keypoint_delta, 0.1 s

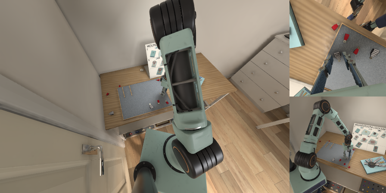R 162 676 448, 0 100 0, -52 0 -86, 40. Base. Camera 731, 0 86 52, 100 0 0

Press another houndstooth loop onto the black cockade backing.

R500499500500501501500501501 B500500500
